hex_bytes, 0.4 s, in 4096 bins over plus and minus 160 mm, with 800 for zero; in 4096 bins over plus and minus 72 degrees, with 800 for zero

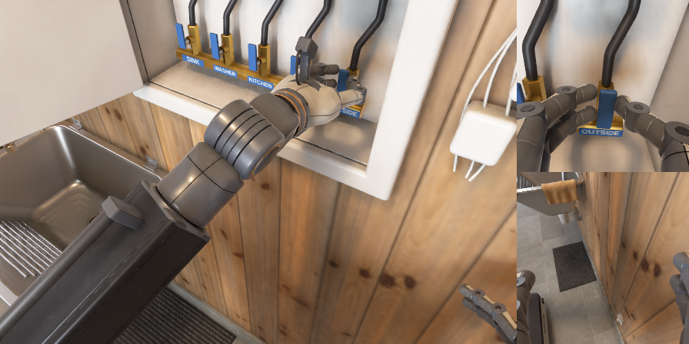R 233 504 196, -50 53 69, 79 -4 61, 126, tips 0 -75 146, 12 74 147, -12 74 147. L 116 293 494, 56 19 80, 82 -4 -57, 14, tips 0 18 145, 12 -13 145, -12 -13 145. Camera 1588, -2 70 71, 100 3 0

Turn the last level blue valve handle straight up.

8008007FF8008008000008008008008008008008008008008007F980680180A7DFFFF8007F27F48008147FB8008097F3
